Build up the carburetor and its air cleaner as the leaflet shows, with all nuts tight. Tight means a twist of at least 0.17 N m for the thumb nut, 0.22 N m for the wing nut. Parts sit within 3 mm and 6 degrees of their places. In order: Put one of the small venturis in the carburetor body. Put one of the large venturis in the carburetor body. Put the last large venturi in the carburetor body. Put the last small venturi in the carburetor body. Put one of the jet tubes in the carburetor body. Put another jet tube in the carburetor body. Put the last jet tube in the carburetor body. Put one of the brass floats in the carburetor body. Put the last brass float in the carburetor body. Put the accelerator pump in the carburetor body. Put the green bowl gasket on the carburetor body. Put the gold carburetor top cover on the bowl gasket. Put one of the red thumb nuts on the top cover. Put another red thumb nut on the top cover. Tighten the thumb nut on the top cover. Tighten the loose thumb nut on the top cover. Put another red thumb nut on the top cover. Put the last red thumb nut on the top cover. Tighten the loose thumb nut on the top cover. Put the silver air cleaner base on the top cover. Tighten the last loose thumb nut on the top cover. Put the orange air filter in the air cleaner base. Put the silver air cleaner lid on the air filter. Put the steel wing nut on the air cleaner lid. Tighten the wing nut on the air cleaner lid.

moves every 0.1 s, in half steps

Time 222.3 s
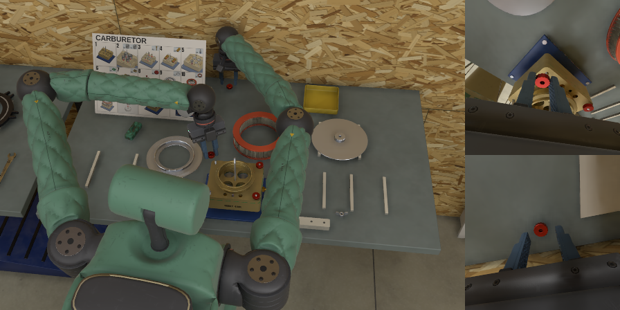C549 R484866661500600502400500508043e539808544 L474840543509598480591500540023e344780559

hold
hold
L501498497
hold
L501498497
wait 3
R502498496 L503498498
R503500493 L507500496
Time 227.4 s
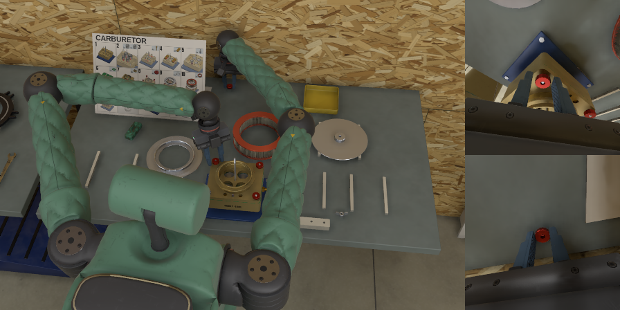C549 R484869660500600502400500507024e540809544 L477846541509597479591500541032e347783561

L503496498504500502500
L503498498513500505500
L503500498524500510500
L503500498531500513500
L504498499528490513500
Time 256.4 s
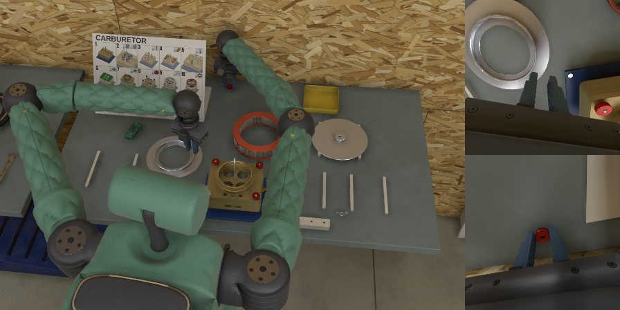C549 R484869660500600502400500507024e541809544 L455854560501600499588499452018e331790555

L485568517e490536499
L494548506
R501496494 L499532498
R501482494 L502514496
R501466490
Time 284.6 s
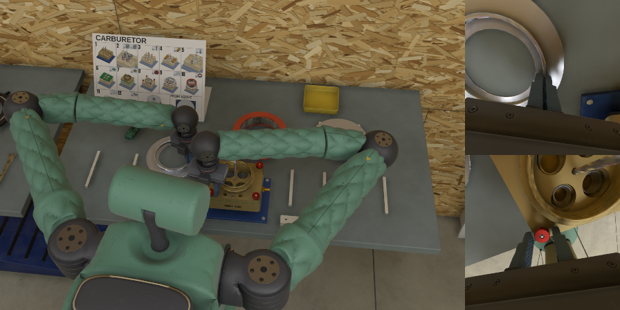C549 R476845511500600497599500483032e597805516 L453872562501600500589499455002e329798555

R501498497501388502500
R503498498500386500500
R502498499500388500500e499518498
R501498497500392500500
R501496497500430500500
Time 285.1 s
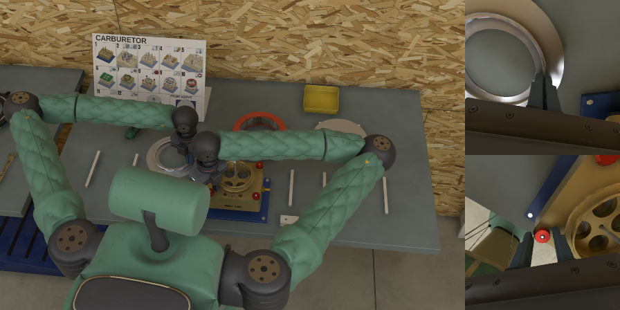C549 R476846513502600498567500574032e597810517 L453872562501600500589500455002e329798555

hold
hold
hold
R501498497501500502468
hold
hold
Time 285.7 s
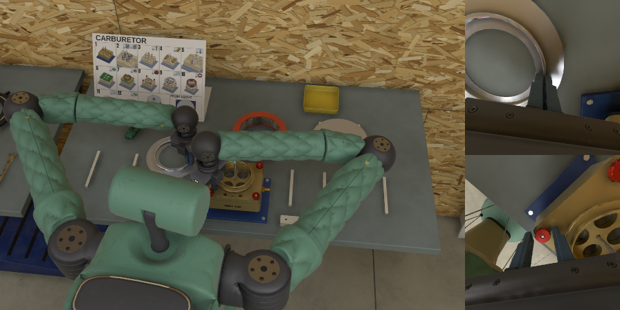C549 R475845513501600498559501581031e597810517 L453872562501600500589500455002e329798555

hold
hold
hold
R501498497500524500500
R502498496500568500500
R502498496500602500500
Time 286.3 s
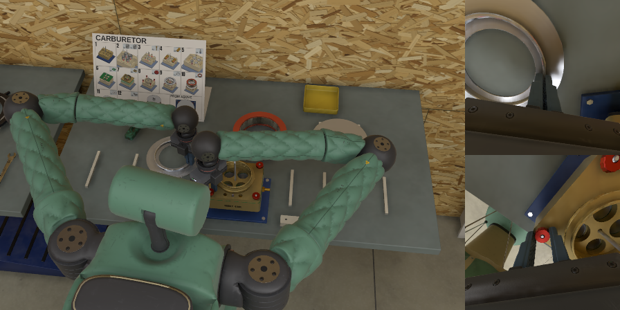C549 R476845513501600498568500574024e597809517 L453872562501600500589500455002e329798555

R503498498499614498500e510484493
R503498498499612498500
R503498498500612500500
R503498498500614500500
R503498498500614500500e507484493
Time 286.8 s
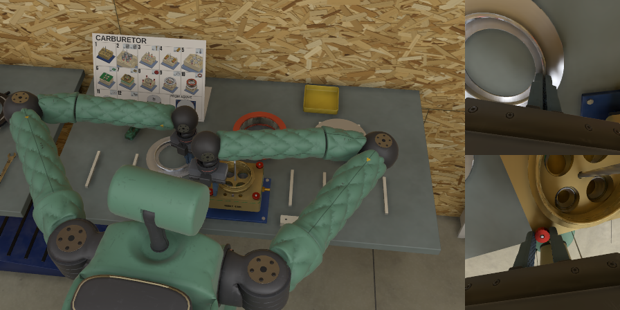C549 R475845511499600498596501472024e598805516 L452872562501600500589499455002e329798555

R503496498500614500500
R503496498499614498500
R503496498499614498500
R503496498499614498500
R502496496499616498500e502480496
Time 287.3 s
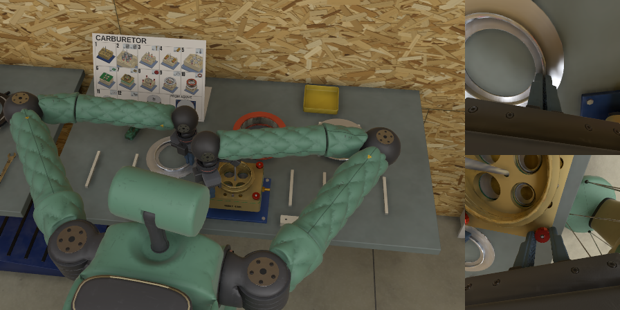C549 R473845510497600500526500403024e598800515 L453872562501600500589500455002e329798555

R502496496499614498500
R504496495499614498500
R504496495499616498500e506480494
R504496495499614498500
R504496495497616499500
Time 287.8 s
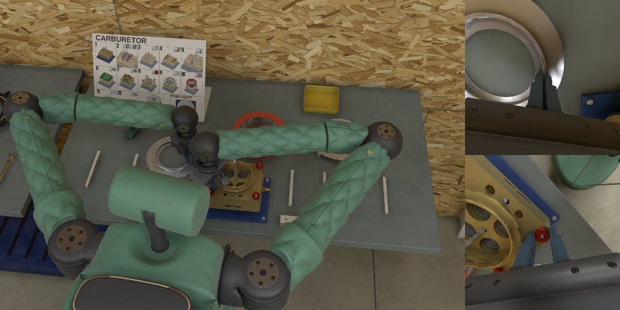C549 R472845511498600502439500421024e598793514 L453872562501600500589499455002e329798555

R504496495498614501500
R504496495500616500500e503482493
R504498495499612498500
R504498495497614499500e504480492
R503498498500596500500
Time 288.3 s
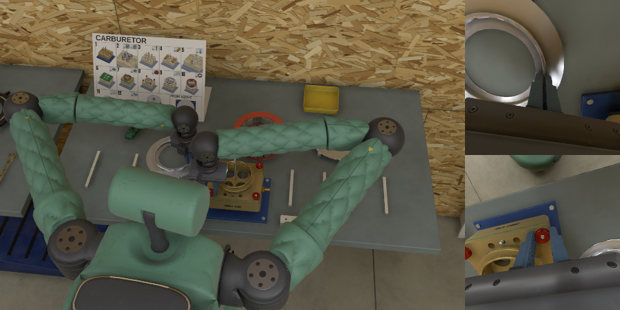C549 R472845512500600502401500511024e599787513 L453872562501600500589500455002e329798555

R503498498500570500500
R502498499500484500500
hold
hold
hold
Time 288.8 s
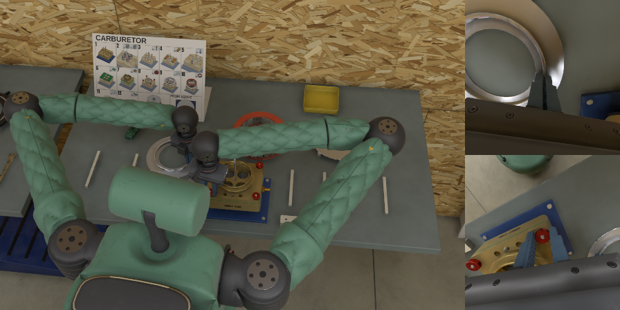C549 R472846513500600502405500531023e599787513 L453872562501600500589500455002e329798555

hold
R503498498500510500500
R503498498500522500500
R502498496500530500500
R502498496500532500500
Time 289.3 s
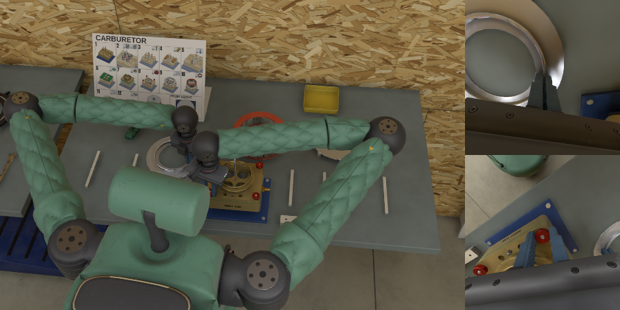C549 R472846513500600501410500544023e599787513 L453872562501600500589500455002e329798555

R502498496500532500500
R502498496499530498500
R502498496499520498500
Re503498498
hold
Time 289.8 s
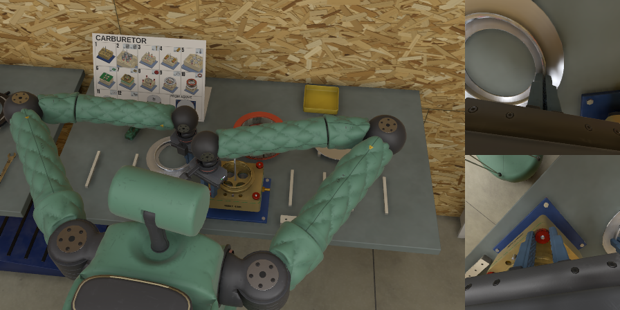C549 R472846513501600501418500557023e599785513 L453872562501600500589500455002e329798555

hold
R505498497500502500514
R505498497500502500509
hold
hold
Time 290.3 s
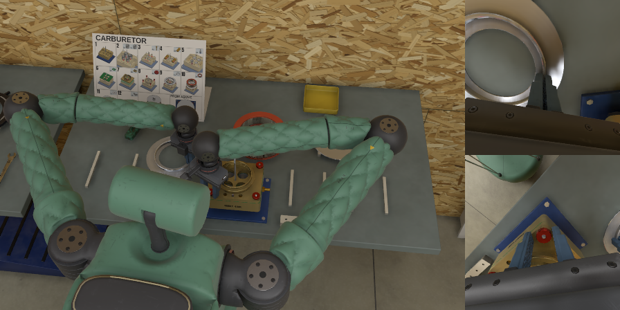C549 R473846513501600501418500558033e599785512 L453872562501600500589500455002e329798555

R499494498
R499480498
R501464497
R503452498
R509450496 L501494497
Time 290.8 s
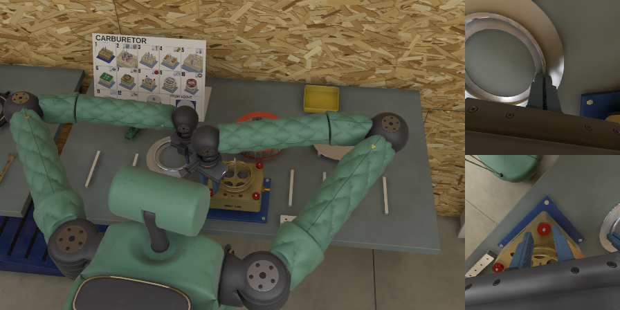C549 R473838513501600501418500558033e599781511 L453872562501600500589500455002e329798555

R540458495500502500500 L502478496
R574468496500506500500 L504456492
R607480501500518500500 L510426483
R625488507502530499500 L516402470501502502500
R628496515502536499500e599528375 L526394453501510502500e526446507
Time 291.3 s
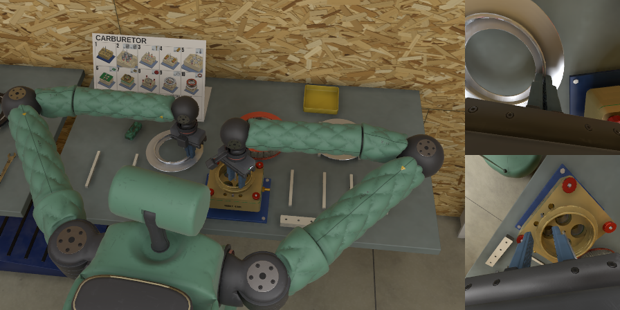C549 R497833514501600502428500570033e618782491 L455856558501600500589499454002e329792554

R625502524500538500500e587530379 L535392438501516502500e539442508
R621508537499540498500e572534389 L547392427500520500500e553442515
R611510546499540498500 L551398422500524500500e562444516
R602508562501538497500 L555398427500524500500e566442516
R592508576501538497530 L555400432500522500500e572444514
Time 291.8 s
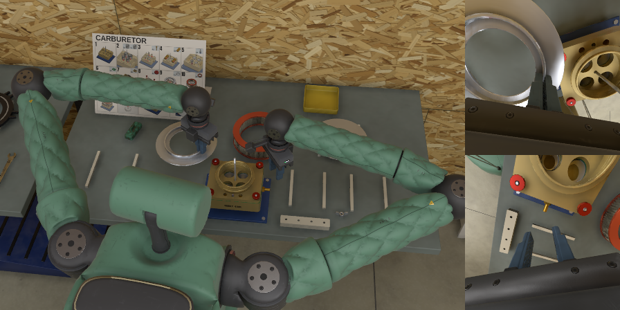C549 R527835526501600500456500590033e636789463 L467829540501600501579499438002e341776557

R582508589501538497500 L565406432498522501500e586446517
R574512595502538499500 L575420433500524500500e599450518
R573516601502538499500 L587440429501524502500e615458521
R574518602502538499500 L593460427500522500500e622468519
R572522603501538497500 L590482430500514500500e619478516
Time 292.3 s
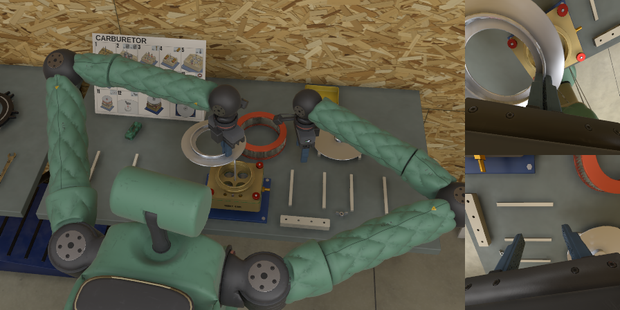C549 R549839551501600499490501599063e637793459 L489814522500600500564500424002e368762560

R569524606502538496500 L580498436502508499500e607488512
R566530605502538496500 L566510448e590496509
R566534598502536499500 L549514465e569504506
R570538590502526499500 L527518479e542512508
R578540587502516499500 L511526488e524516508
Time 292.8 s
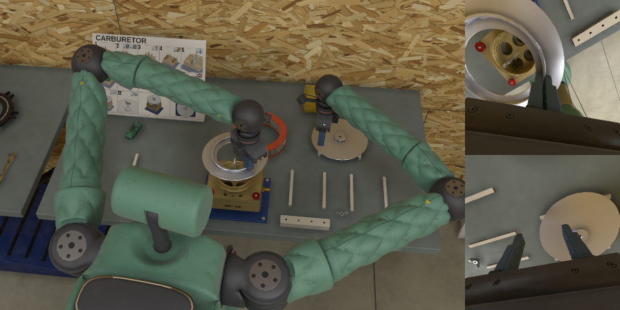C549 R567848574502600498518501598063e635796466 L503817512501600500563500422002e388759562

R580538579 L503544493500500500500e515530512
R569536567 L499560496e513540515
R557534553 L496568498e511546517
R543532539 L494562499e507540514
R525530519 L493546497e505534511
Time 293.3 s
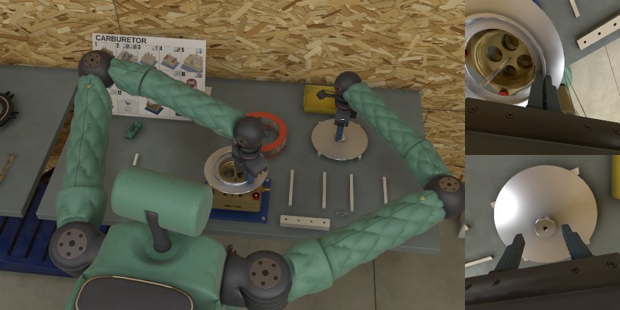C549 R586859590502600498521501598063e633800471 L503834511501600500563499422002e391767564

R508524509 L496528498e506526508
R498510501 L496510498e503516505
R497500499502500499500 Le502510503
hold
hold
R497498499
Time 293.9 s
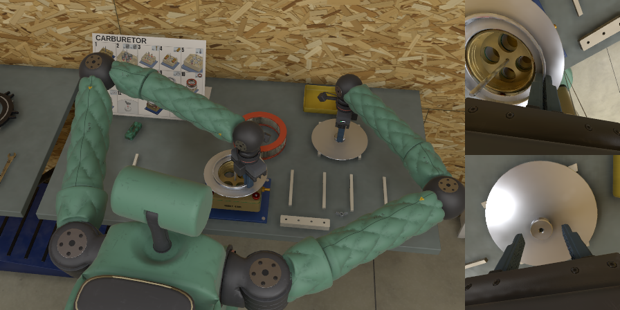C549 R587861590502600499520500598063e633801471 L503837511501600500563499422002e391769565

hold
R494496499 L497496499
R493496500 L494496499
hold
hold
